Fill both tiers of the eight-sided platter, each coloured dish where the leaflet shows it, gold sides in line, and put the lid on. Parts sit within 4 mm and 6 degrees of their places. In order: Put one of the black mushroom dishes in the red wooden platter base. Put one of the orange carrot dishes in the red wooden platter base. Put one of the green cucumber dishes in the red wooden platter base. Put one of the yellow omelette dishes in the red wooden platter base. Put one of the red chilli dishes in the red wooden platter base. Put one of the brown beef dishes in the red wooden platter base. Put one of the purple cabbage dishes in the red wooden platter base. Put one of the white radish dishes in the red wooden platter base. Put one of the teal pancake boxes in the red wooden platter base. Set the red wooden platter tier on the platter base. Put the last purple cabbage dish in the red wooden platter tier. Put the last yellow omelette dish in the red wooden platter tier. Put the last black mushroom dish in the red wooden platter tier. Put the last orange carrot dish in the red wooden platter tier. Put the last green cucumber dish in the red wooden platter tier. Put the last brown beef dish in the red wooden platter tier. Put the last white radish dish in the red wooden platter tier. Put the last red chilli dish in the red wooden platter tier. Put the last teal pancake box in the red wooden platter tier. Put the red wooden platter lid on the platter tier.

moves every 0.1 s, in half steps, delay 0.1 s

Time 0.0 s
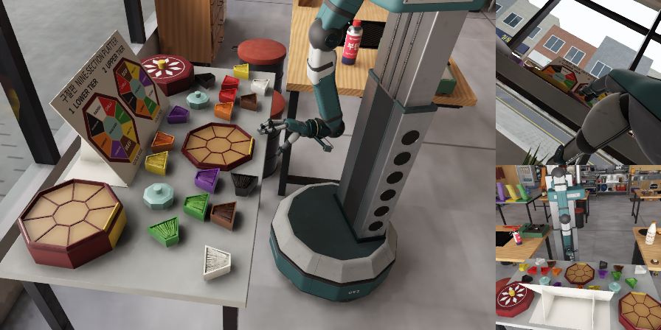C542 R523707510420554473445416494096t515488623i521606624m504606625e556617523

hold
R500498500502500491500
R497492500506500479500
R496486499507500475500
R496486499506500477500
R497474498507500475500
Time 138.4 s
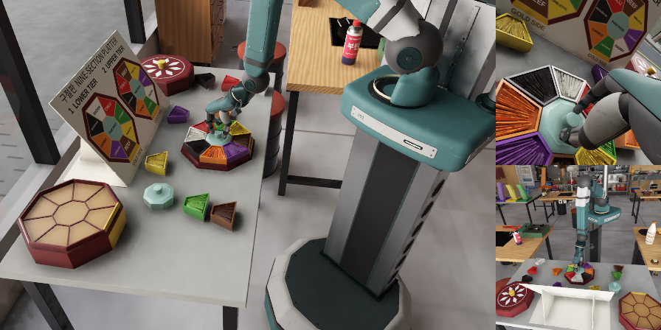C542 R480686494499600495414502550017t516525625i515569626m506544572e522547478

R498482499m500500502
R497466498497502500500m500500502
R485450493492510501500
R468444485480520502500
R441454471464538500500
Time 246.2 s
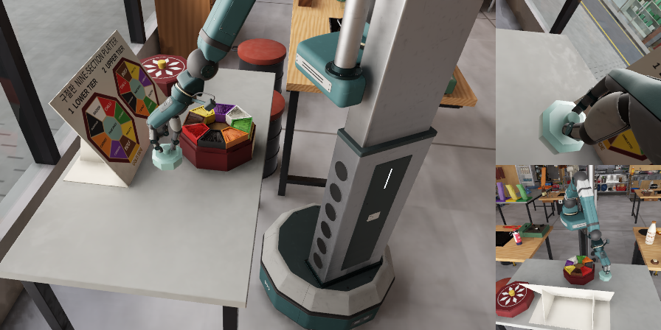C542 R452663453502600496405501468007t516533625i516564625m507545563e523542486

R580464638501522498500
R586490630501522498500
R591508624501522498500
R581516600501518498500
R561518571501512498500
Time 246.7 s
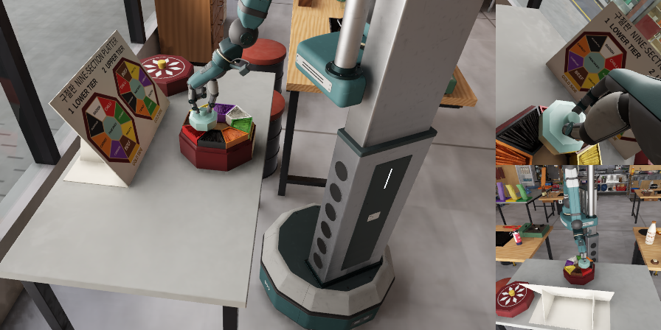C542 R475658487501600495401501488007t515533625i516564625m507545563e535524504

R536514541501508498500
R517508521
hold
R499498504501500498500
hold
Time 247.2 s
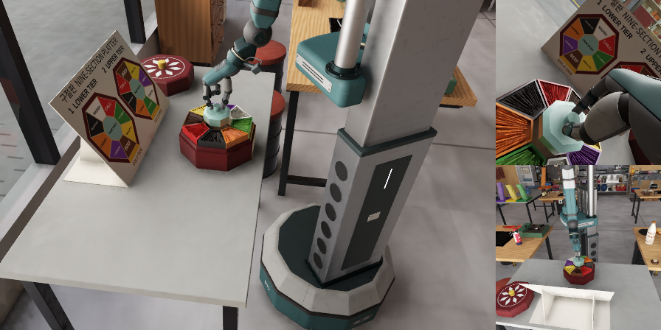C542 R480660493502600495400502491007t515533625i516564625m507545563e535524506

hold
R504502501497504500500
R509504502496506502500
R506508502496506502500
R502510501
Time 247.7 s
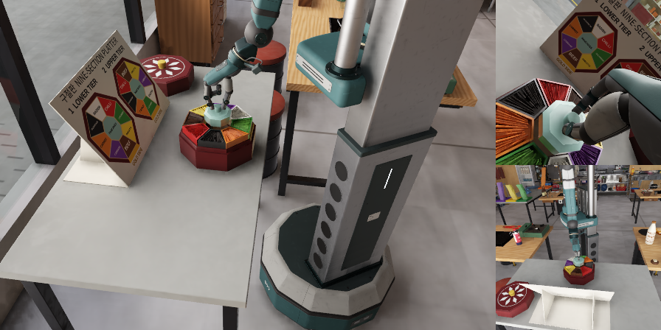C542 R481661493501600494400501494007t515533625i516564625m507545563e534524506

R500518500
R500526500
R500530500
R502528501
R502526501
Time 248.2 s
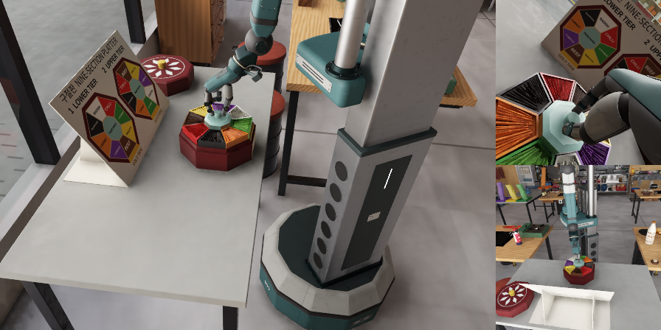C542 R481667493501600493400501495007t515533625i516564625m507545563e530528505

R502522501t500508498i501491498
Rt500503499i500497499
R500502500t500499500i500501500
Rt500497500i500503500
Rt500495500i500505500
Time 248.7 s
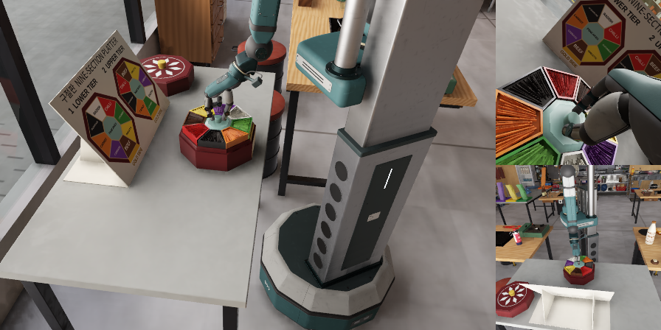C542 R481671493501600493400501495009t515532625i515566626m507545563e526532505

Rt500491500i500506500m500499505
Rt500494500i500503500m500498507
Ri500499500m500498507
Ri500498500m500500506
Rm500501505
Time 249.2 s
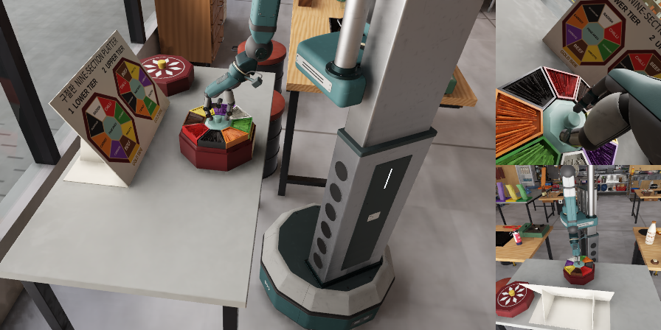C542 R481671493501600493400501495017t515524625i515570626m507542570e526532505

hold
Rt500501500
hold
R500498500
R500486500
R496474502
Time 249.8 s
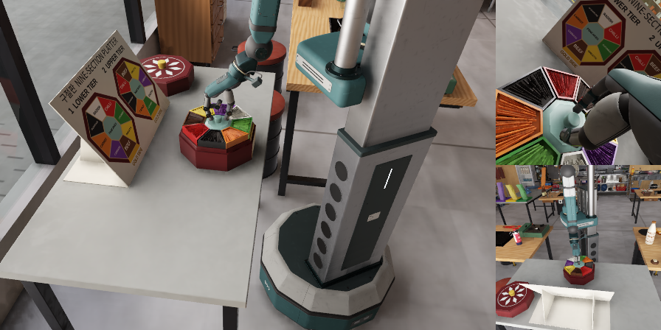C542 R481670493501600493400501495017t515525625i515569626m507543574e527531505

R484462510500502500500
R467460522502506501500
R441470542503510500500
R417486562503514500500
R400496584503516500500
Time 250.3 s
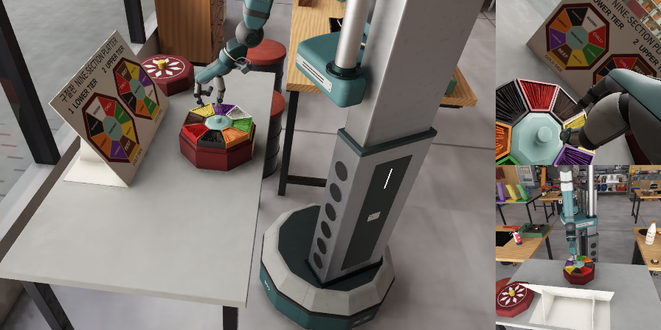C542 R472662499501600494400501500017t515525625i515569626m507543574e531527508

R393498602504518501500
R397500617504520501500
R403500628504520501500
R408500639504520501500
R414502646504520501500
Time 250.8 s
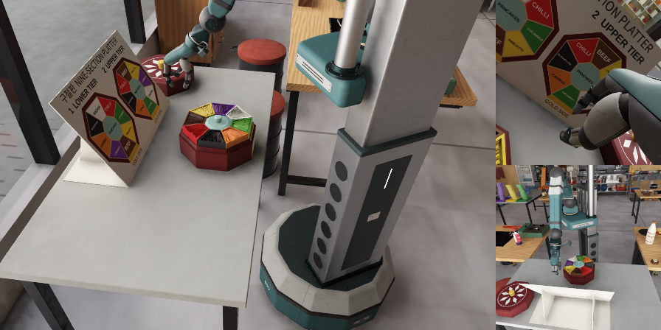C542 R445662527501600496401501517017t515525625i515569626m507543574e523535520

R422502655504520501500
R430500662504520501500
R441502668504520501500
R448510671503520500500
R460520660503516500500
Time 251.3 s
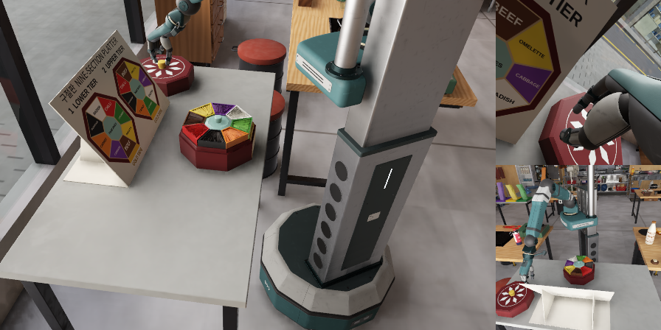C542 R424663572501600499407502536017t515525625i515569626m507543574e515554541

R473530637504514501500
R487530597504510501500
R494526559
R498516529502502501500
hold
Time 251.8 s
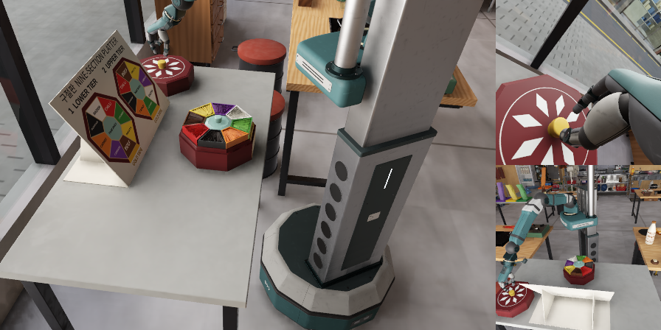C542 R420669593502600501410502543017t515525625i515569626m507543574e513568550

hold
hold
R502500501
Rt500496500i500505501m499500504
Rt500485502i500517502m498505523
Rt500472501i503525501m497528544
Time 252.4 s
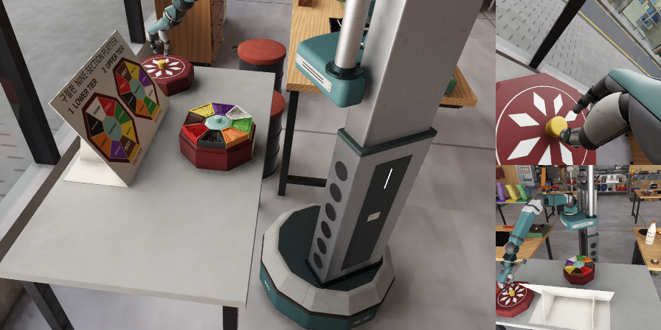C542 R420669594502600501410501543018t515524625i515570626m506543575e513569551

Rt500470499i506527499m500552545
Rt500477496i505519497m502552527
Ri505512497m501536508
Rm501519500
hold
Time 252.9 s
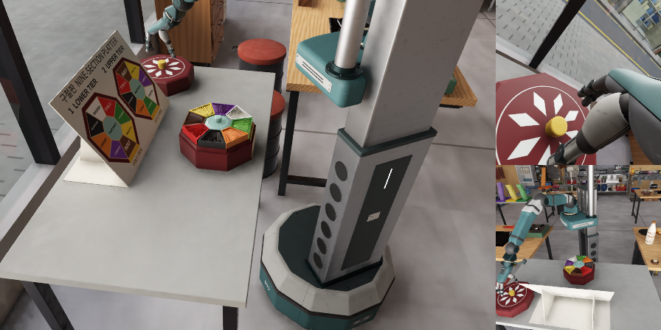C542 R420669594502600501410501543096t515489623i522604625m506600626e513569551

hold
R500506500t500512501i501494500m500493499
R500514500t500517501i501489500m500488500
R500526500t500515501m500488500
R499532502t500513500i500490499m500487500
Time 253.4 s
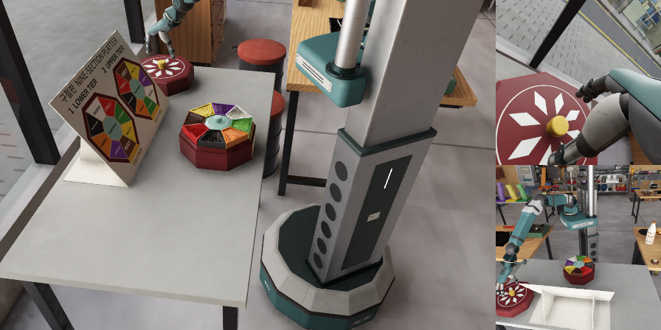C542 R420671594502600501410501543080t515501624i524594626m506597625e513571551

R499534502t500514500i500488500m500488500
R500534500t500512500i500488500m500488500
R500528500t500505500i500494500m500489500
R500524500t500503500i500495500m500495500
R500516500i500496500m500495500
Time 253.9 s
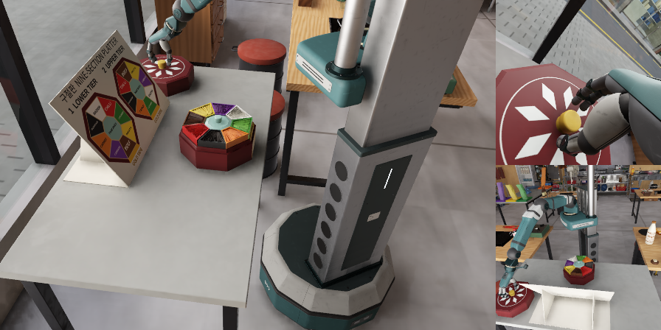C542 R420679594502600501410501543050t515516624i524580625m506581625e512577552

R500510500t500505500m500498500
Rt500501500
Rt501507499i500496499m500496499
Rt500504500i500495500m500495500
hold
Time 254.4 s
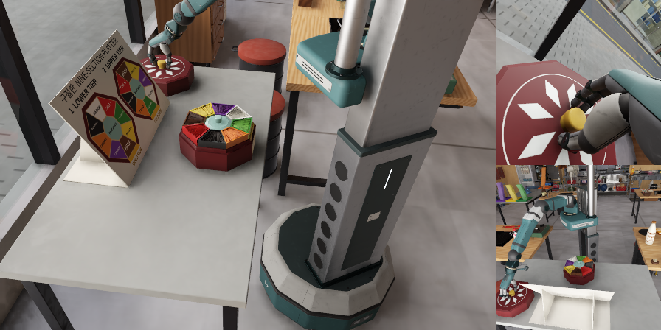C542 R420682594502600501410501543042t515519624i524576625m506576625e512579552

Rt500502501i500496501m500496501
Rt500503500i500496500m500495500
Rt500504500i500495500m500495500
Rt500502500i500494500m500495500
Rt500500499i500495500m500495500
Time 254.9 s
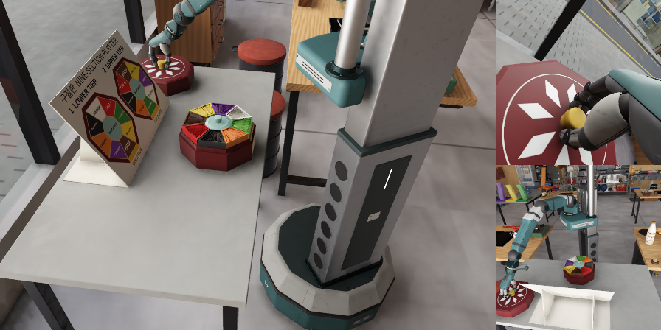C542 R420682594502600501410501543030t515524625i524569625m506568625e512579552

Ri500497500m500495500
Rt500506499i499497499m500498499
Rt501517497i499493498m500495498
Rt502526493i498489497m500491496
R500496500t503527491i498488496m500489495
Rt503527491i498486496m500488495
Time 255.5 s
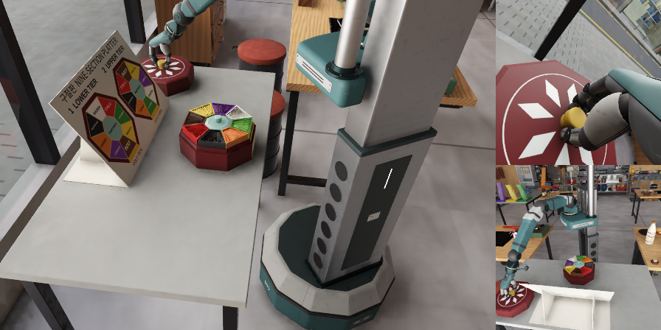C542 R420682594502600501410501543024t515526624i524565625m506565625e512579552

hold
Rm499487495
Rt502526491
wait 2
R502494501
R502490501
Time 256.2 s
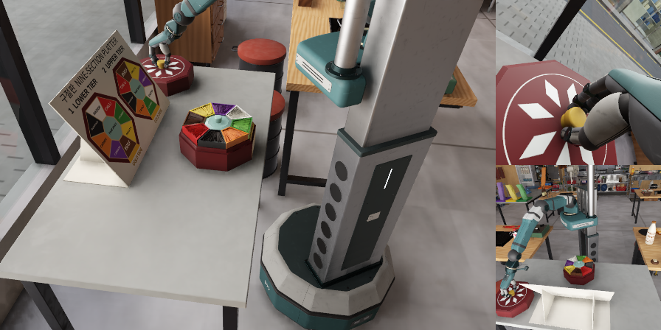C542 R420682594502600501410501543023t515527624i524564626m506564625e512579552

R502486501
R500484500
R500484500
R500480500
R502470501
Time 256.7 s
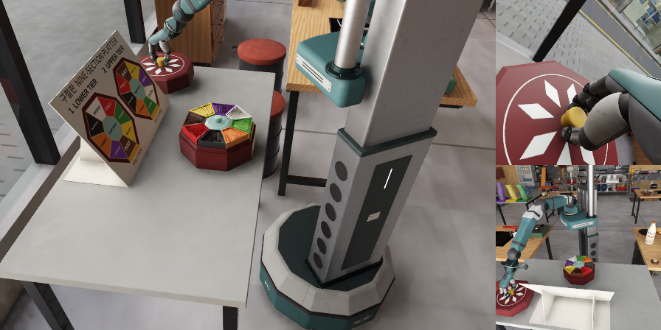C542 R420679594502600501410501543023t515527624i524564626m506564625e512576552

R502456501
R502446501
R503440500
R501438498500500500500
R501438498
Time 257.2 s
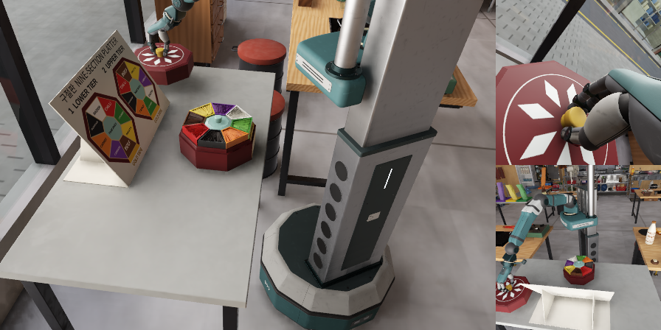C542 R420668594502600501410501543023t515527624i524564626m506564625e514568551

R504440498
R511440496
R524438489
R537440483
R549446477
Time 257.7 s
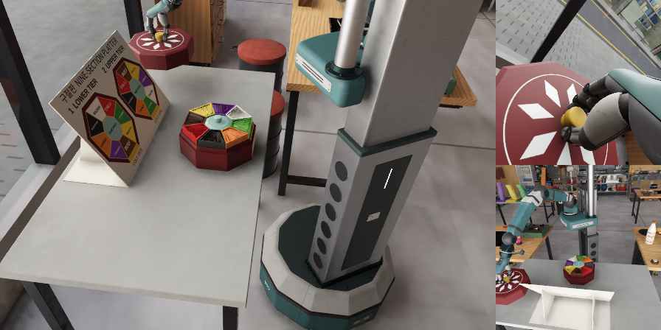C542 R422653593501600501410501543022t515527624i524564626m506564625e518556549

R558454472
R567466467
R571480465
R571490459
R565494450498498499500
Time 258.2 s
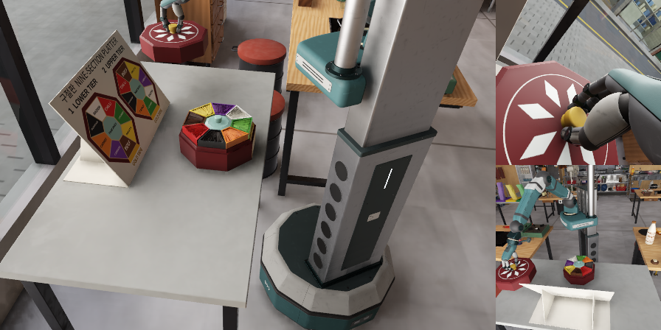C542 R438643586501600501410500543022t515527624i524564626m506564625e528537544

R560496435500492497500
R552498421501488498500
R548500408501486498500
R546500394501482498500
R547498389501480498500
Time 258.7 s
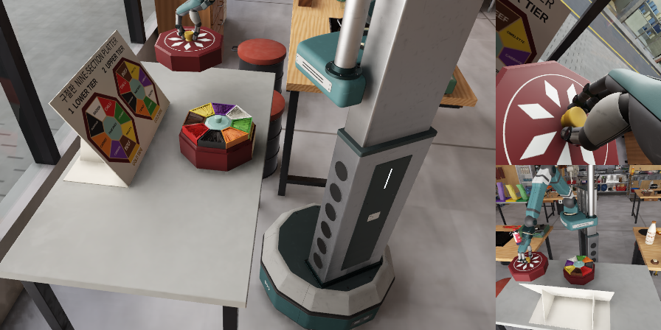C542 R454642565501600502406500535022t515527624i524564626m506564625e538524533

R547500389502478497500t503525491i498486495m500488494
R552500390502476497500
R555498393502476497500
R557496397501478498500
R554496400501478498500
